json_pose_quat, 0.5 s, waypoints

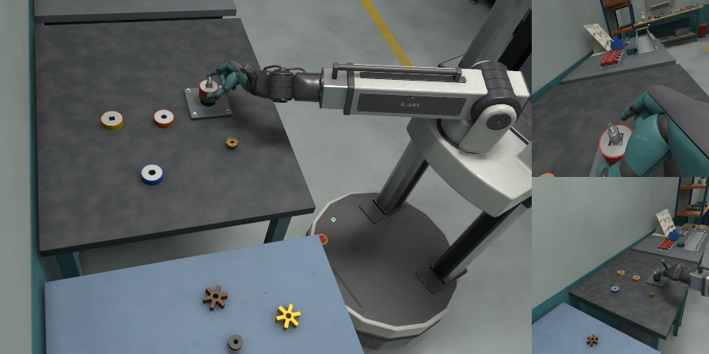R 558 -487 76, 70 -38 -61, -47 -88 1, 42, tips 15 4 122, 15 88 122, 7 33 79, -8 29 72, -17 31 62. Base. Camera 1112 387 1015, -43 -44 -78, -83 54 15
{"arm": {"position": [0.558, -0.487, 0.076], "rotation": [0.110, 0.871, -0.215, 0.428], "gripper": 0.042, "thumb": [0.015, 0.004, 0.122], "index": [0.015, 0.088, 0.122], "middle": [0.007, 0.033, 0.079], "ring": [-0.008, 0.029, 0.072], "little": [-0.017, 0.031, 0.062]}, "base": [0.000, 0.000, 0.000]}

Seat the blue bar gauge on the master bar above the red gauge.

{"arm": {"position": [0.601, -0.455, 0.124], "rotation": [0.068, 0.882, -0.116, 0.452], "gripper": 0.043, "thumb": [0.015, 0.005, 0.122], "index": [0.015, 0.090, 0.122], "middle": [0.006, 0.036, 0.086], "ring": [-0.008, 0.031, 0.077], "little": [-0.018, 0.032, 0.070]}}
